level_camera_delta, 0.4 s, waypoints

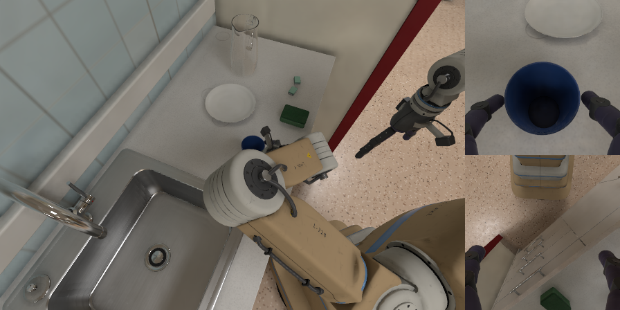R 384 520 322, 0 100 0, -93 0 -37, 126, tips 0 -74 146, 0 74 147. L 60 644 384, -35 71 62, 87 0 49, 88, tips 0 53 146, 0 -52 147. Camera 1636, -1 87 49, 100 1 0

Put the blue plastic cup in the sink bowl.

R500500500500500500500 L500500499500499500487t500494500i500507500
